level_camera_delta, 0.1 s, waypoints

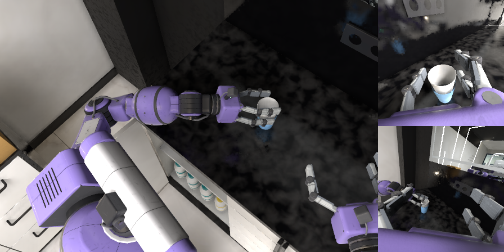R 241 822 316, -8 7 99, 100 2 8, 128. L 128 1070 614, 95 30 10, 14 -11 -98, 78. Camera 2070, -10 88 46, 99 11 0

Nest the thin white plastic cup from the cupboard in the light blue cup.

R500500500 L497496500500500500500
